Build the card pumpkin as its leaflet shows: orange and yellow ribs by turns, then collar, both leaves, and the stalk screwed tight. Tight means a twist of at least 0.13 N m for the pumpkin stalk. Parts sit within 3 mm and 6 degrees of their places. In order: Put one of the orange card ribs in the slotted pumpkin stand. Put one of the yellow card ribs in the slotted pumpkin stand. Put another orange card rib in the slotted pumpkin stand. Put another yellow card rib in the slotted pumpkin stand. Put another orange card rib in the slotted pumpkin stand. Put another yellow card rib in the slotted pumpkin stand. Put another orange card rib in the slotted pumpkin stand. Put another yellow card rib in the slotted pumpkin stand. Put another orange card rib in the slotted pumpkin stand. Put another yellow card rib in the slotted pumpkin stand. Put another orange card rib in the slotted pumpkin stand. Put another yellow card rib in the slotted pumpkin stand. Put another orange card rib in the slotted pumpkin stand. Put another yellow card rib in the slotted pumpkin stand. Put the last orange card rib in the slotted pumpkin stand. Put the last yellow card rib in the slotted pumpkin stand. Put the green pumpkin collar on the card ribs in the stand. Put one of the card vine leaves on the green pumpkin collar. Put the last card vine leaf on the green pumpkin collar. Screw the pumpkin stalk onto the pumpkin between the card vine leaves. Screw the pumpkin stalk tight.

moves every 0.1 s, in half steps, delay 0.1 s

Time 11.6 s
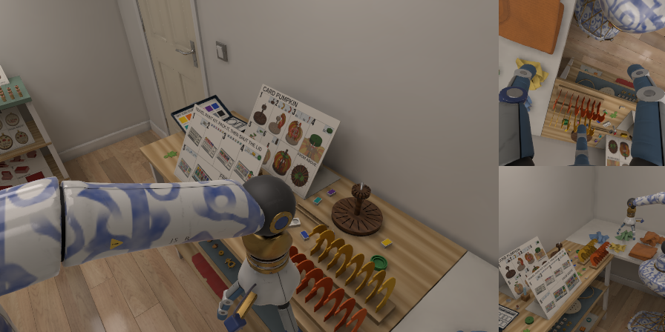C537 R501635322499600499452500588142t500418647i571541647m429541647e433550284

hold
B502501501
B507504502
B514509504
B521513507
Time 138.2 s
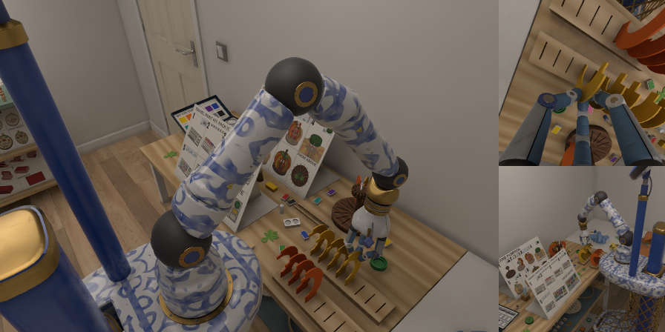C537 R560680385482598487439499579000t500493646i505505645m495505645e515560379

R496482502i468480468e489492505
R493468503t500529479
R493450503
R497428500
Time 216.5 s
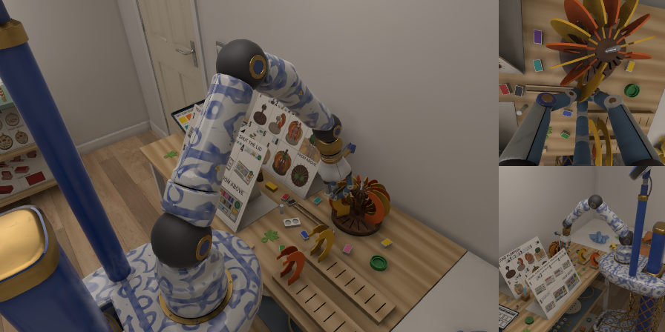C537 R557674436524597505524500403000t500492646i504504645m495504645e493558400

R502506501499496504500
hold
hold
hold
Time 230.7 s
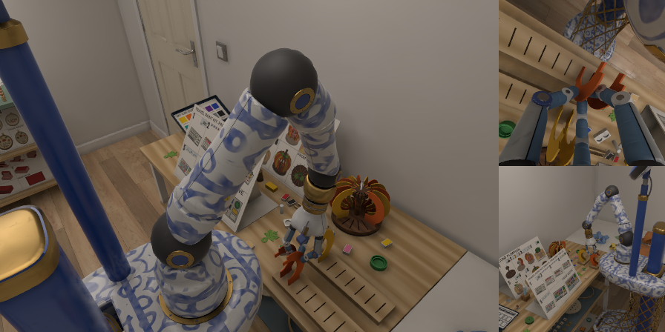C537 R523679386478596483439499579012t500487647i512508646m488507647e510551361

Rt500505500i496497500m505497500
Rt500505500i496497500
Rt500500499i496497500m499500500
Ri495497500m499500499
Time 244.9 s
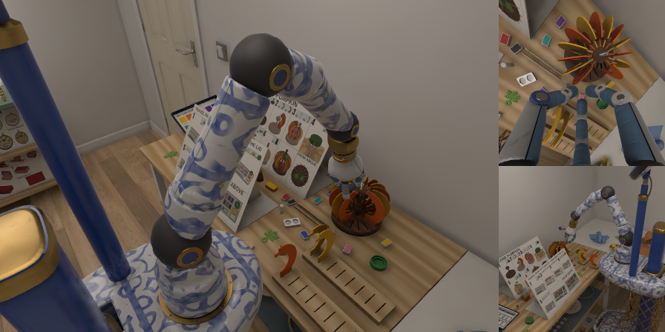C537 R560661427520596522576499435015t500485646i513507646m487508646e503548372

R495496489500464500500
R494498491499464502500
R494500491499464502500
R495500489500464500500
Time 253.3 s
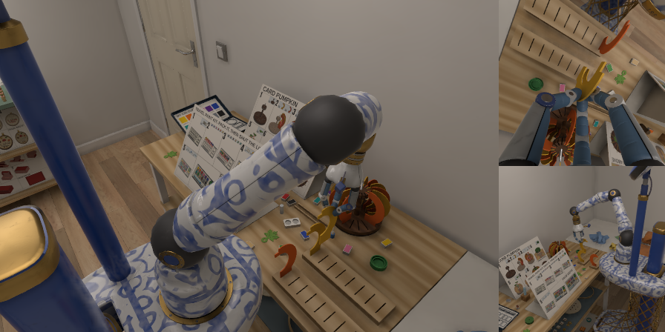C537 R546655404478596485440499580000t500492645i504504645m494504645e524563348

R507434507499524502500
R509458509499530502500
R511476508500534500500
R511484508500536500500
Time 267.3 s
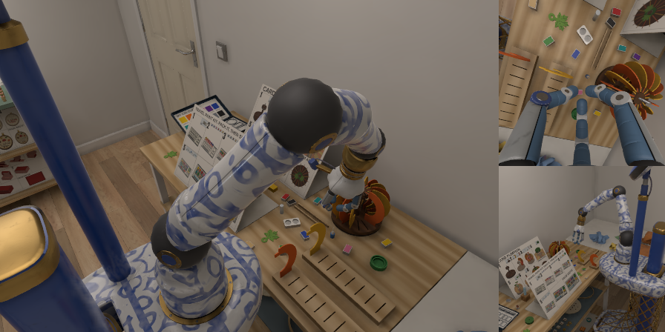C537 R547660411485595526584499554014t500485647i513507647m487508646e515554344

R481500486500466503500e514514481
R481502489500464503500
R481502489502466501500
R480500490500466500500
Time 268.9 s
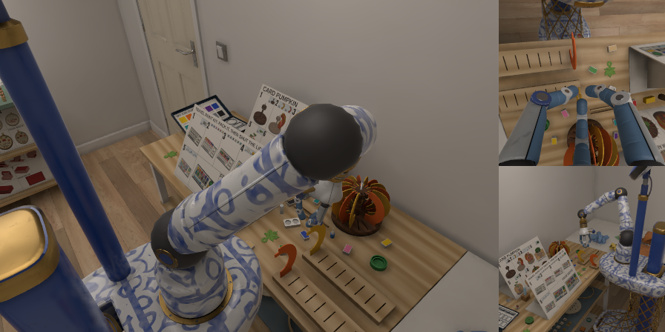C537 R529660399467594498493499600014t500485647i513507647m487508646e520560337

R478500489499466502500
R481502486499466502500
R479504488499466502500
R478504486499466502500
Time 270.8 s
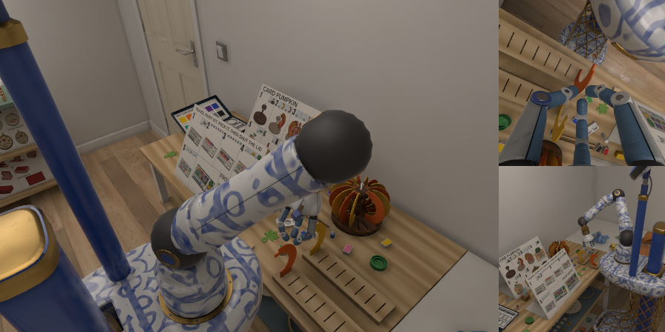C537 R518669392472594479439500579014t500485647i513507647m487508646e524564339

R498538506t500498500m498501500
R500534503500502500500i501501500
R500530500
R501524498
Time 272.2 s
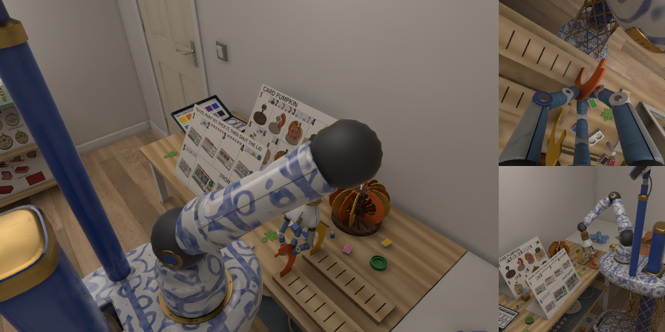C537 R518680393471593479440500580010t500487647i511506647m488507646e530570343

Rt500505500i495497500m504497500
Rt500500499i494496499m504497500
Rt500507496i492494495m506496496
Rt500519489i479486483m520488485
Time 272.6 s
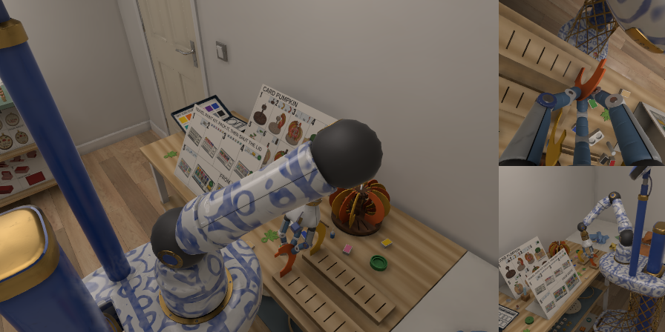C537 R518680393471593479440500580004t500490648i507505648m491506647e530570343

Rt500529481i468481469m531482471
Rt500531478i466479464m533481467
R500498500i467479465m532481468
R502492501
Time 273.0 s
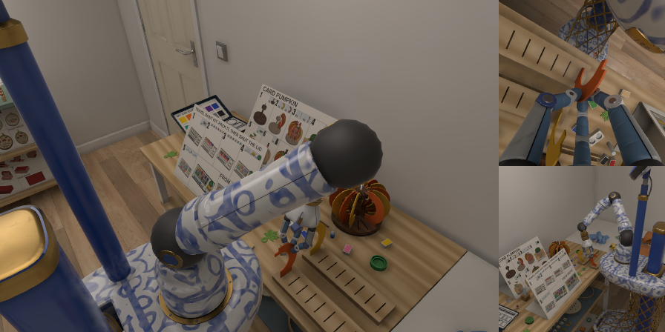C537 R518680393471593479440500580000t500492646i504504646m494505645e530570343

R502480501
R502464501e486486485
R502446501
R500432500
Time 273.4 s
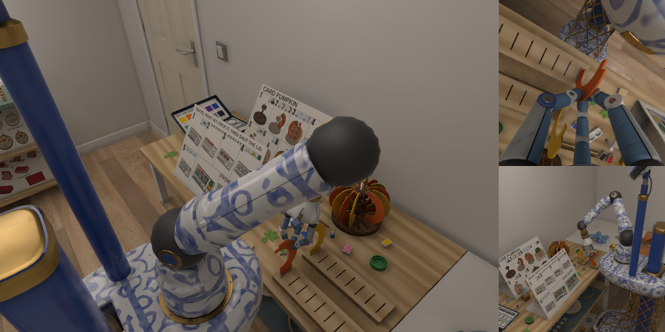C537 R519676394472594479440500580000t500493646i504504646m494505645e528568342

R499418502
R497410500
R500408503499504502500e458464480
R509412504499512502500
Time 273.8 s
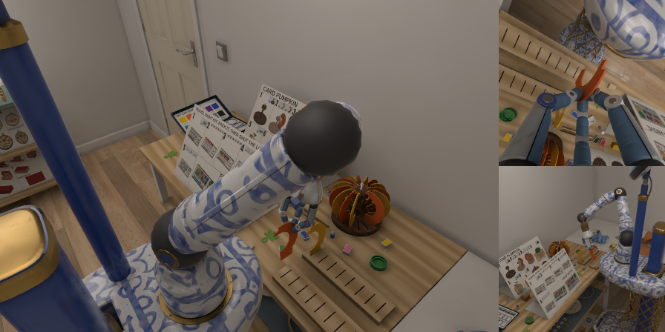C537 R519658394472594479440500580000t500493646i504504646m494505645e519559338

R518426506500522503500
R525450510500530503500
R531472512499534502500
R531484512498536499500
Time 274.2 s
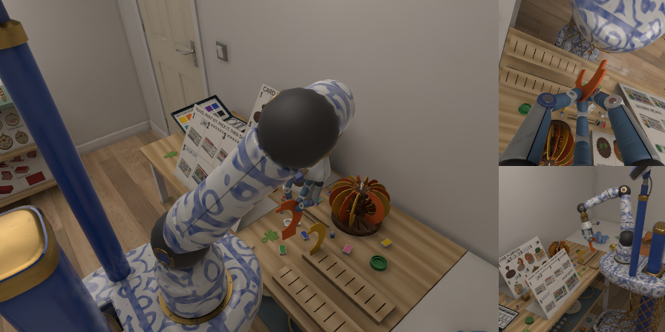C537 R522642395469594484453499588000t500493646i504504646m494505645e512554335

R528492513500536500500
R528496513500536500500
R531498512500536500500
R529496511501536498500
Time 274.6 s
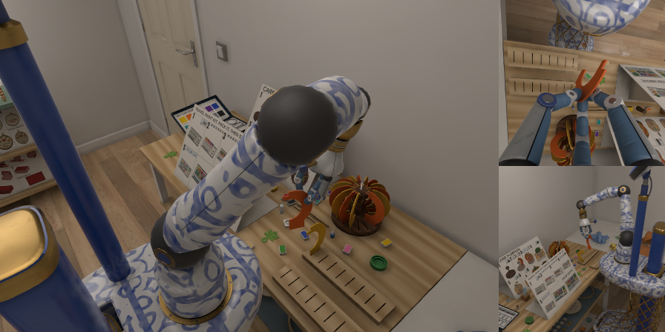C537 R528640398465594493479500598000t500493646i504504646m494505645e512553336

R529496508501536498500
R527498510501536498500m531481469e504504498
R528500513500536500500
R529500514500536500500
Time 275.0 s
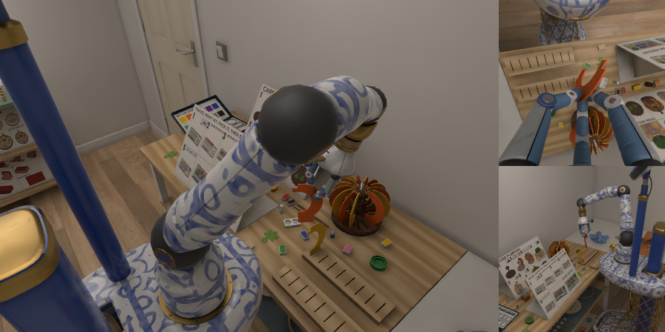C537 R535640401465594503507500600000t500493646i504504646m494505645e512554336

R529498514500536497500
R528496513500534497500
R528496513500536500500
R528498513500536500500
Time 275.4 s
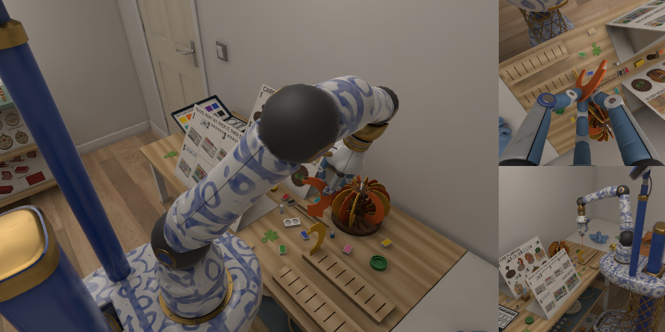C537 R541639404468594511533500594000t500493646i504504646m494504645e513554338

R528498516501536498500
R527496514501536498500
R527496514500534497500
R528496516498534499500
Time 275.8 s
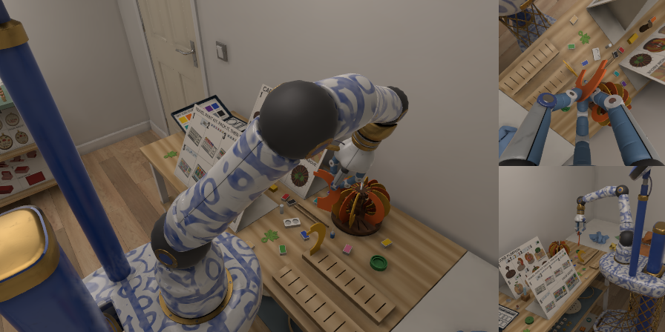C537 R547639408472594520558500581000t500493646i504504646m494504645e512553339

R529496514500536500500
R528496513501536498500e500498503
R528496513501536498500
R528496513500536500500
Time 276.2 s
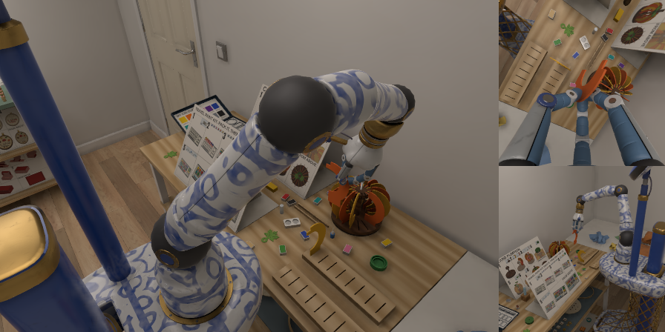C537 R554638411479594526578500563000t500493646i504504646m494504645e512553341

R528496513498536499500
R527496514500536497500
R527498514501536498500
R528500516500534500500
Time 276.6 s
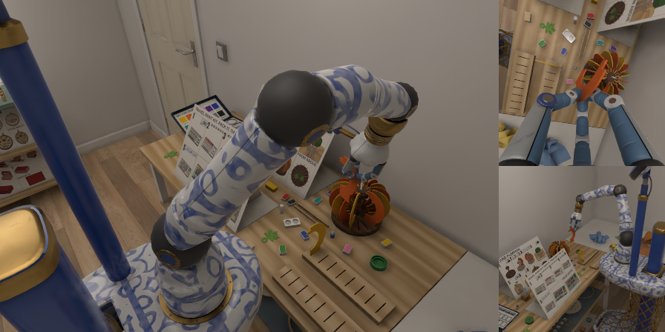C537 R560637414487594530592500539000t500493646i504504646m494504645e512552344

R531498515500534500500
R528498516498536499500
R528502516500536497500
R528504516501536498500
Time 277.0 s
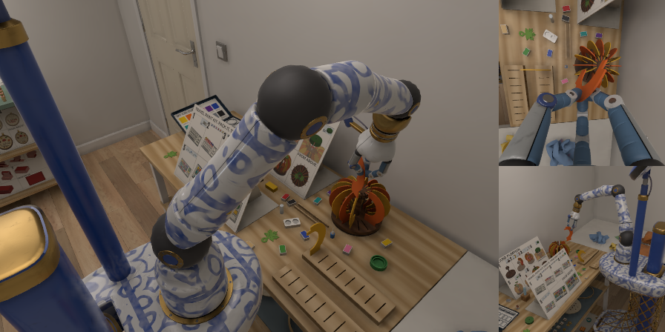C537 R567637418495595532599501513000t500493646i504504646m494504645e512551348

R526520512500532500500
R519548508498526499500
R509574504501518498500
R502590501e530528502
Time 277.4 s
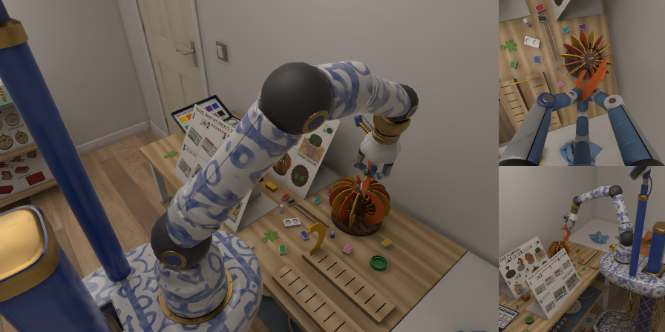C537 R572643421503595532599500489000t500493646i504504646m494504645e514553352

R497592500e534532500
R497586500502500497500e534532500
R499574502504500498500e530528499
R500560503506500499500
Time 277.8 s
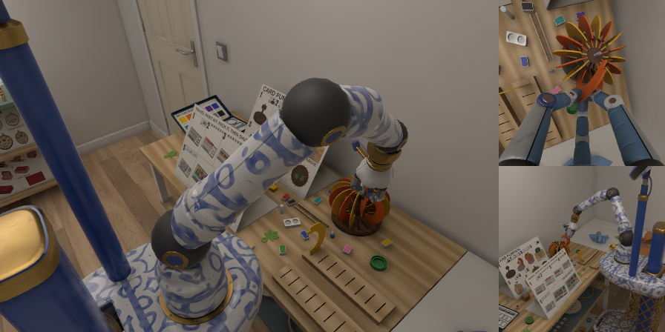C537 R572662421505594533599500485000t500493646i504504646m495504645e521559353

R502546501506500499500
R500530500
R498514499501500498500
R497504500501500498500
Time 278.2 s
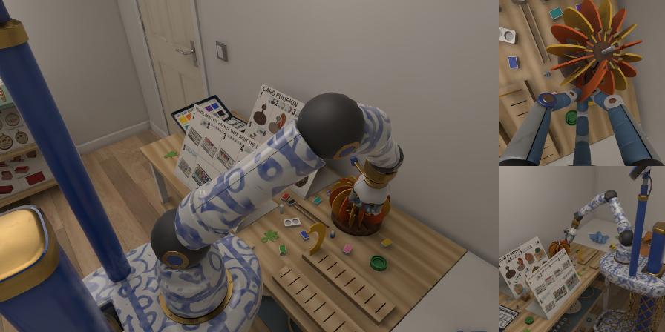C537 R573673422505593536599500485000t500493646i504504646m495504645e526565353

hold
hold
hold
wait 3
R501508498501498498500
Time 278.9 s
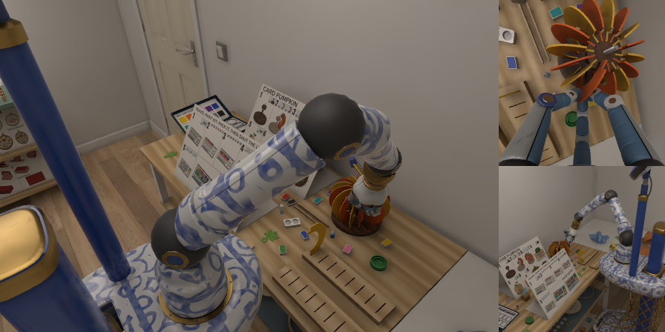C537 R572674422506593537599500485000t500493646i504504646m495504645e526565353

R504514498501494498500
R504510498
hold
hold
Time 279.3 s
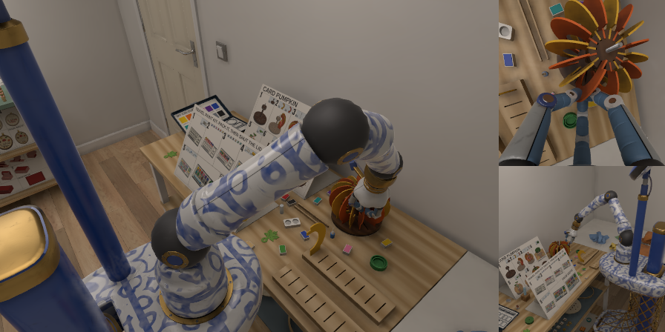C537 R573676422506593537599499488000t500493646i504504646m495504645e528566352

hold
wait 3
R498500499501500498500
hold
R498502499
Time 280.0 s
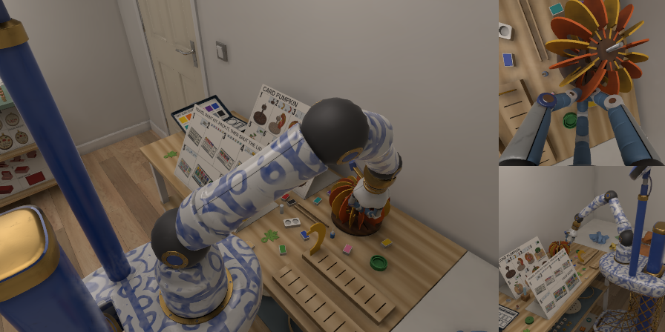C537 R573676421506592538599498488000t500493646i504504646m495504645e527566352

R500504500502500501500
R500506500
R500506500
R499508502
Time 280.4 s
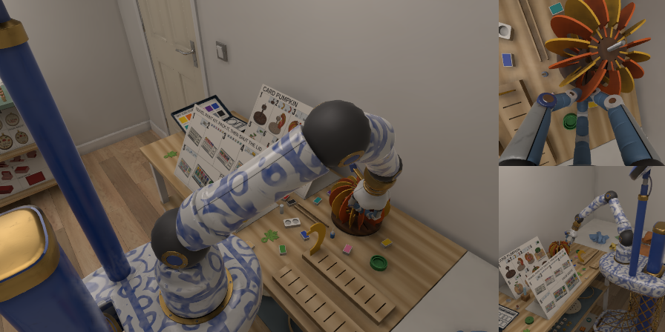C537 R573677421506592538599499488000t500493646i504504646m495504645e528567352

R498508499
hold
hold
R500500500
hold
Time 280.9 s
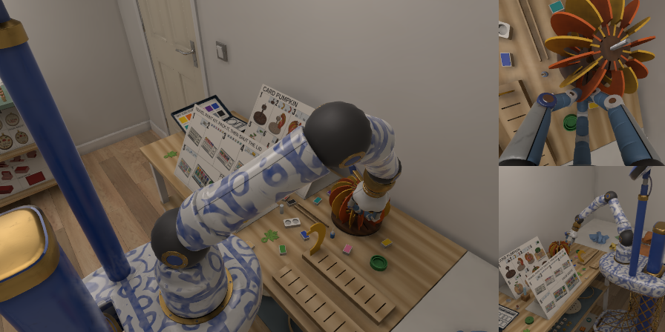C537 R573678421506592538599499488000t500493646i504504646m495504645e528567352

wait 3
Rt500515491i481488486m518489487
R502498501t500501500i499500500m501500500
Rt500499500i501500500m499500500
R504500501t500499500i501500500m499500500
Rt500499499i501500499m499500499
R503498500t500498499i502501499m498501499
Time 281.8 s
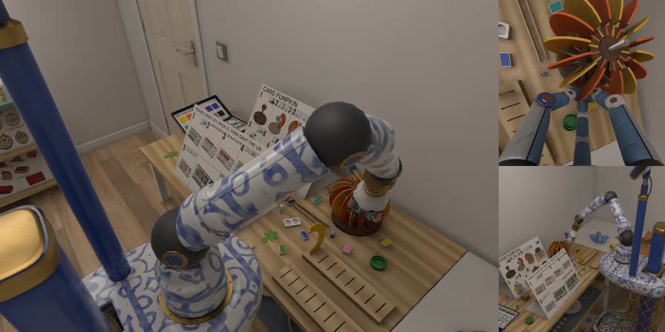C537 R573678421506592538599499488003t500490647i506506647m492506646e529568352

Rt500496499i506502499m496502500
Rt500495500i506502500
Rm496501501
Rt500499501
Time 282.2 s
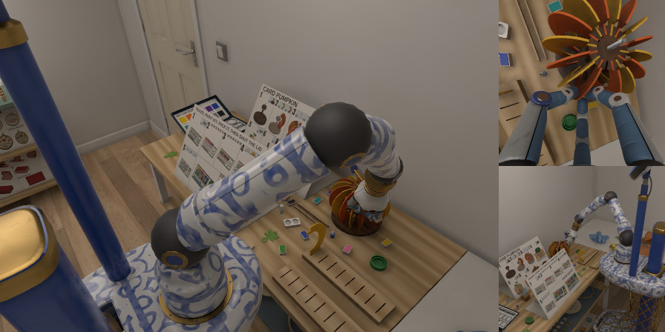C537 R574678421506592538599499488010t500486646i510507646m489507645e529568352

Rm498500501
Rt500501500i501500500
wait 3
R500496500
R501490498
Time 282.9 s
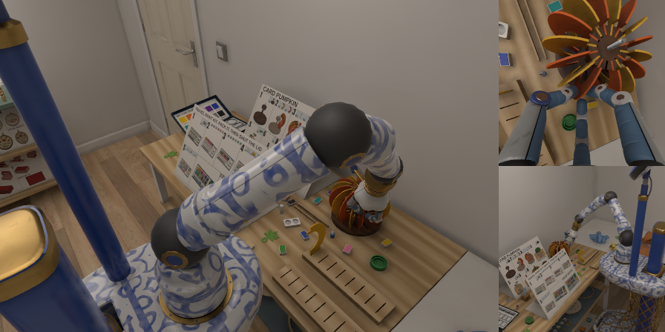C537 R574678421506592538599499488015t500485647i513508646m487508647e529568352

R501476498
R500460500
R499444502
R499434502500496500500
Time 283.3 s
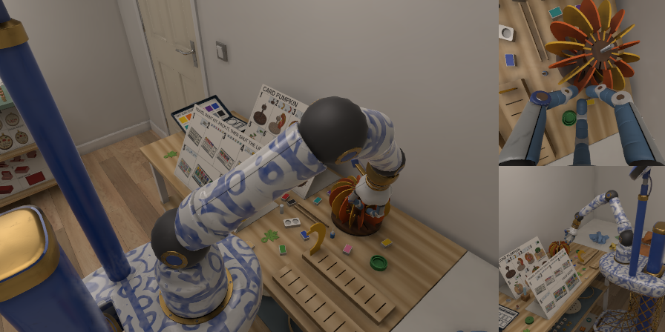C537 R574671421506592538599499488015t500485647i513508646m487508647e527565351

R496446499502484501500
R488466496506472502500
R487482493506466502500
R486492492506464502500
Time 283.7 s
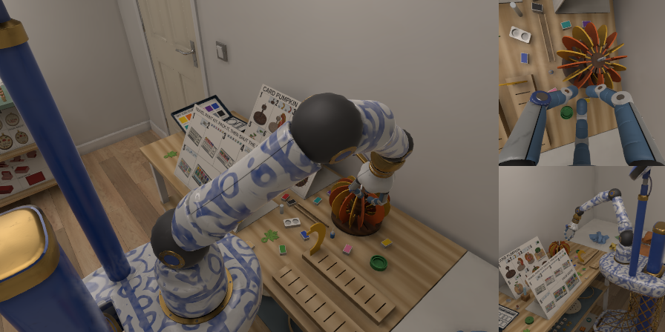C537 R572661421500591541600499502015t500485647i513508646m487508647e523562347

R485498494506464502500e520530465
R486500492506466505500
R486500492506466505500
R485502497506464502500
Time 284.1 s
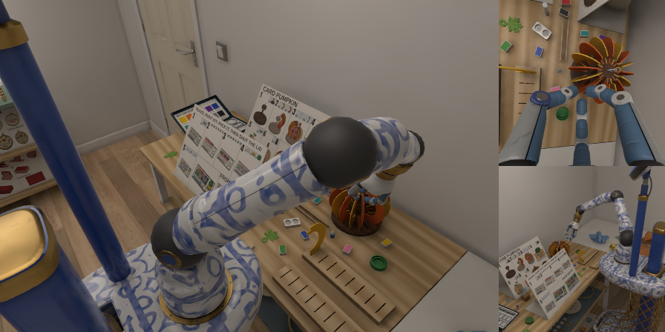C537 R568660419487589543596500529015t500485647i513508646m487508647e527567340

R485502497506464502500
R486502495506466502500
R486500495506466502500
R484500495505464504500
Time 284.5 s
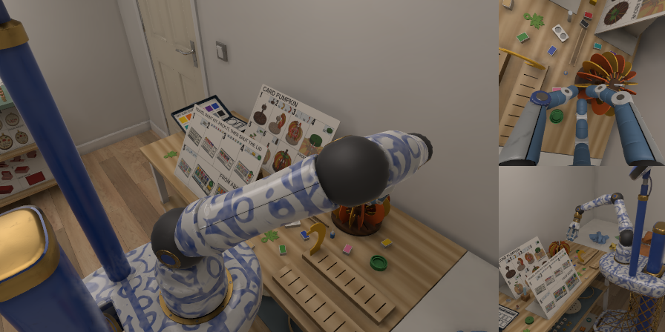C537 R565660418474587542585499553015t500485647i513508646m487508647e531573337

R485500497504464505500
R485500497503466507500
R485500497503466507500
R484500495504466505500
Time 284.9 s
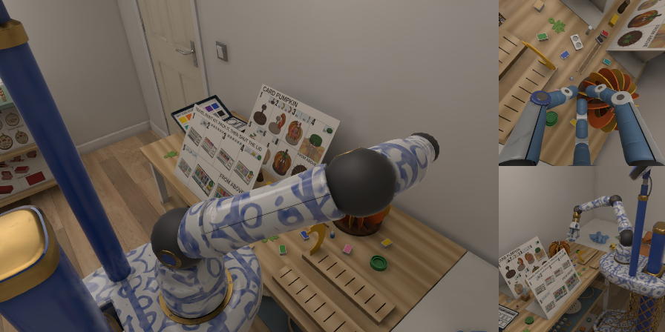C537 R561660417461585536567500574015t500485647i513508646m487508647e534578338

R484500495504464505500
R482500497501464506500
R484502498501466506500e516528519
R485502497503466507500
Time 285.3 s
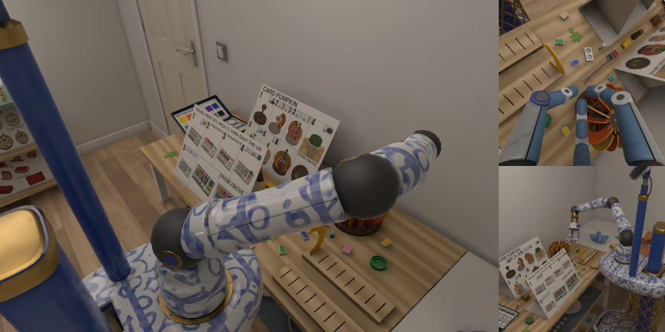C537 R557660416449582525545500589015t500485647i513508646m487508647e537583341

R486502495503466507500
R485500497502464504500
R484500498502464504500
R482500497501464506500
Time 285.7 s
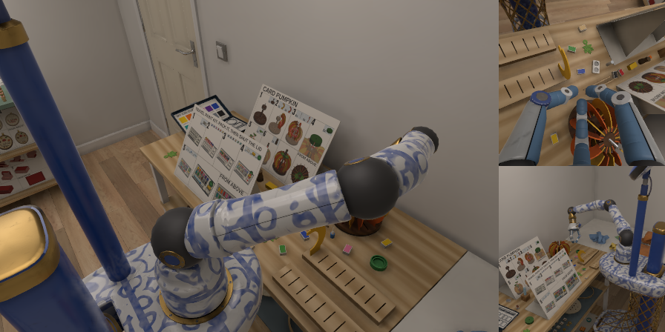C537 R554660415441580512519499598015t500485647i513508646m487508647e540589346

R485500497498466506500
R485500497498466506500
R485500497498464506500
R485502497498464506500
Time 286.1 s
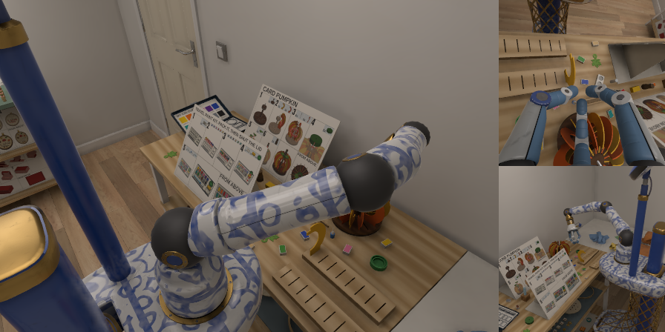C537 R551660413436577495493500600015t500485647i513508646m487508647e542592353

R482500497497466508500
R482500497496466505500
R484504498498464506500e501514530
R484506498498464506500e501516530
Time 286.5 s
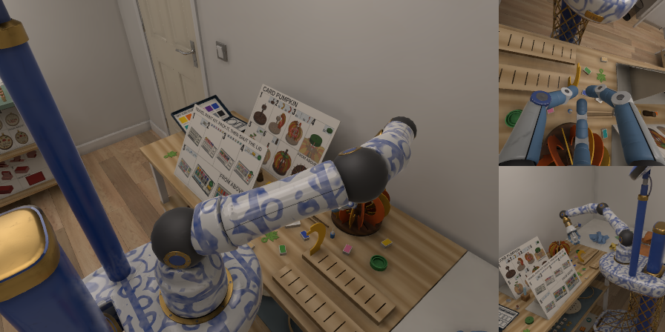C537 R547661412436574477466500594015t500485647i513508646m487508647e542594360

R485510497496468505500e497504532
R482516497496470505500e494496533
R487524498499474504500e494502528
R491532499500482503500e495506524
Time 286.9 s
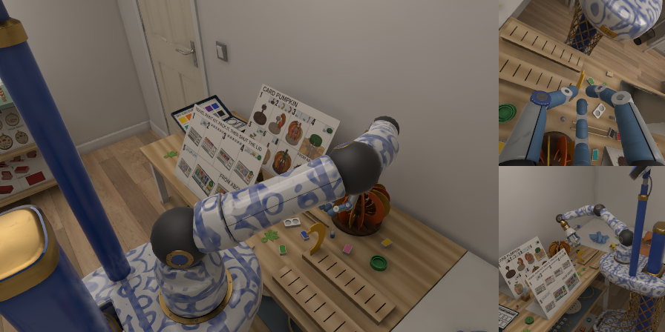C537 R544664411441570461445500583015t500485647i513508646m487508647e541595367

R496530499499490502500e497504518
R497524500e498502513
R500514500
R500504500
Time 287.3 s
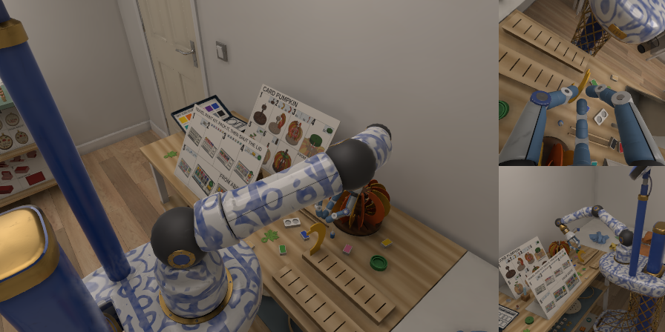C537 R543670411442569456439499579015t500485647i513508646m487508647e541597372

hold
hold
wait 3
R496516502501500498500t500498500i502501500m498501500
R495532504501502498500
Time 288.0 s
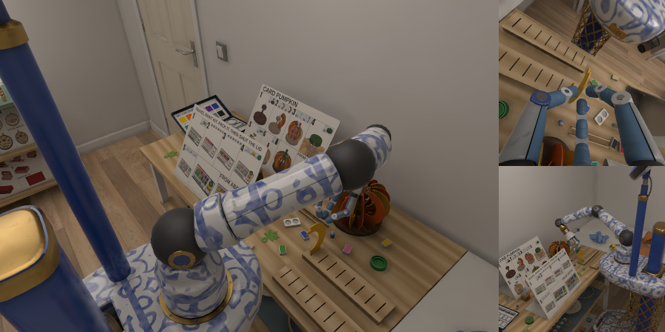C537 R543670411443570457439499579015t500485647i513508646m487508647e541597372

R498538503t500498500
R500534503
R500528500
R500522497
